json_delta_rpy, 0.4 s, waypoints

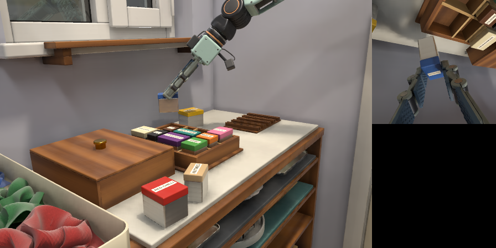R 714 20 933, 51 43 -74, -65 76 0, 28. Camera 112 670 1080, 62 -74 -27, -77 -64 -3

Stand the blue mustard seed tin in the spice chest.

{"arm": {"position": {"x": -49.1, "y": 16.3, "z": 2.1}, "rotation": {"roll": 0.7, "pitch": -0.6, "yaw": 34.8}, "grip": 0.13}}
